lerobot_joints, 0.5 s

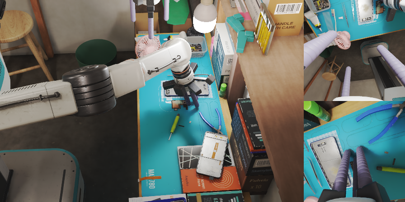R joints 98 -5 57 59 79 68 -161, 739 104 18, 31 -1 -95, 45 -88 16, 21. L joints 156 5 0 101 12 -65 19, 592 267 246, 0 0 -100, 0 -100 0, 116. Torso joints 605. Camera 566 -740 980, 2 66 -75, 100 -4 -1
{"right_j1.pos": 98.1, "right_j2.pos": -5.3, "right_j3.pos": 56.6, "right_j4.pos": 59.4, "right_j5.pos": 79.0, "right_j6.pos": 67.5, "right_j7.pos": -161.4, "right_grip.pos": 18, "left_j1.pos": 156.3, "left_j2.pos": 5.0, "left_j3.pos": 0.4, "left_j4.pos": 101.0, "left_j5.pos": 11.8, "left_j6.pos": -64.7, "left_j7.pos": 19.2, "left_grip.pos": 100, "t1.pos": 605.1}

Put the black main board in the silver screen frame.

{"right_j1.pos": 100.2, "right_j2.pos": -3.3, "right_j3.pos": 56.0, "right_j4.pos": 66.8, "right_j5.pos": 77.1, "right_j6.pos": 67.3, "right_j7.pos": -153.7, "right_grip.pos": 18, "left_j1.pos": 156.2, "left_j2.pos": 5.0, "left_j3.pos": 0.4, "left_j4.pos": 100.8, "left_j5.pos": 11.9, "left_j6.pos": -64.9, "left_j7.pos": 19.3, "left_grip.pos": 100, "t1.pos": 604.8}
